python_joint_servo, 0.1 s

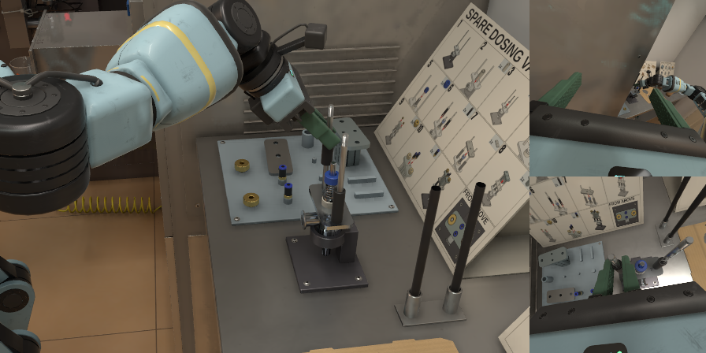R joints 97 68 -81 113 -132 69 65, 568 -382 195, 66 -14 -74, -21 -98 0, 15. L joints 65 117 -4 142 -40 17 1, 332 211 547, 70 -70 -14, -70 -71 7, 110. Torso joints 466. Base. Camera 210 -1063 646, 30 77 -56, 93 -35 2
right.servo_j([1.692, 1.179, -1.416, 1.973, -2.312, 1.200, 1.132])
right.gripper.move(0.015)
left.servo_j([1.127, 2.040, -0.074, 2.483, -0.699, 0.301, 0.016])
left.gripper.move(0.110)
torso.move(0.466)
base.move(0.000, 0.000, 0.000)

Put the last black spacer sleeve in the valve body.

right.servo_j([1.630, 1.172, -1.433, 1.960, -2.379, 1.151, 1.170])
right.gripper.move(0.000)
left.servo_j([1.127, 2.040, -0.075, 2.483, -0.699, 0.300, 0.016])
